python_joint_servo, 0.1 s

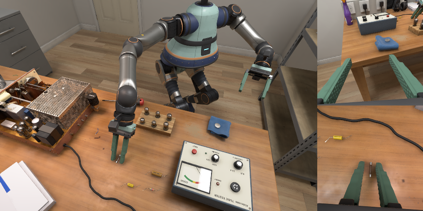R joints 97 64 -104 43 81 -56 -149, 548 -701 15, 40 -41 -82, -72 -69 0, 24. L joints 60 20 -57 95 -125 42 6, 562 -91 94, 52 -79 -33, -84 -54 -1, 80. Torso joints 126. Camera 838 -695 574, -60 32 -74, 46 89 1
right.servo_j([1.685, 1.108, -1.811, 0.751, 1.412, -0.972, -2.605])
right.gripper.move(0.024)
left.servo_j([1.051, 0.342, -0.991, 1.659, -2.178, 0.729, 0.103])
left.gripper.move(0.080)
torso.move(0.126)

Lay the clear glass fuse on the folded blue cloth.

right.servo_j([1.686, 1.109, -1.811, 0.753, 1.411, -0.972, -2.604])
right.gripper.move(0.020)
